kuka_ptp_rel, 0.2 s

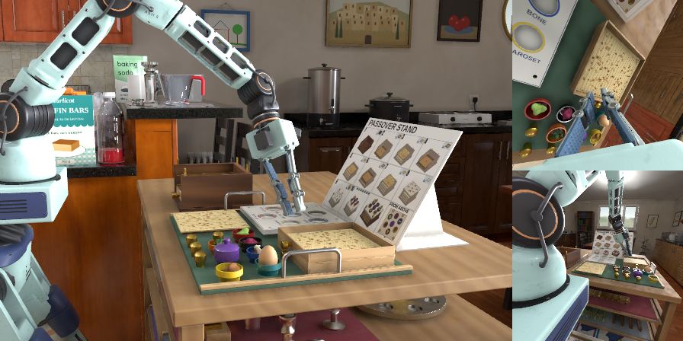R joints 28 39 24 94 -57 47 -17, 605 -219 109, 19 -43 -88, 68 -59 44, 18. Torso joints 377. Base. Camera 277 -1269 376, 22 96 -17, 97 -23 1

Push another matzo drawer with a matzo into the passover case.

PTP_REL {A1 9.82, A2 3.13, A3 8.26, A4 -4.62, A5 7.65, A6 3.31, A7 -26.15}
